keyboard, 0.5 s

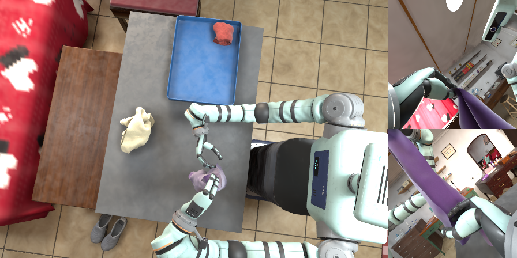R 83 996 -5, 78 0 -63, -63 0 -78, 25, tips 13 20 105, 18 58 106, 3 58 106. L 54 702 -51, 44 57 70, -31 82 -48, 0, tips 10 -39 104, 18 -37 104, 3 -39 106. Base. Camera 2034, 0 99 12, 100 0 0

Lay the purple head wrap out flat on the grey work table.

R> d3 s2 e14
